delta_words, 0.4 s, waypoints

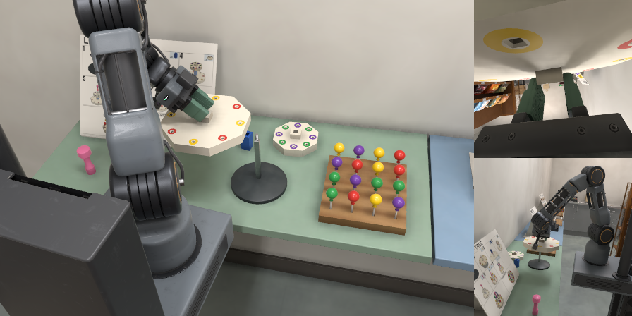R -120 655 906, 73 65 -20, 26 1 97, 30. Base. Camera 894, -4 67 74, 100 6 0

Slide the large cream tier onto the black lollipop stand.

R right 96 up 10 near 14 tipaway 0 close 10 B500500500
